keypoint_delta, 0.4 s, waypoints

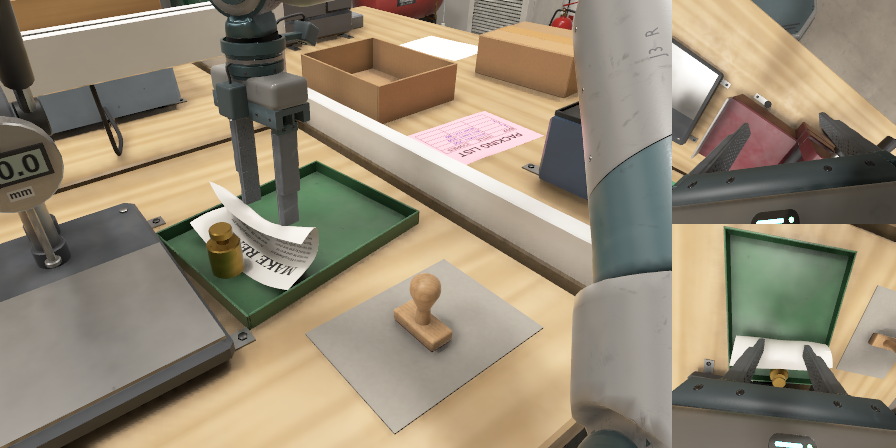R -97 341 542, -1 100 -9, 67 -6 -74, 71. L -465 164 38, 0 100 0, -17 0 -99, 128. Camera 409, -2 57 82, 100 3 0

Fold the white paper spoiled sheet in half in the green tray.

R498508494499499506501503508 L500500500
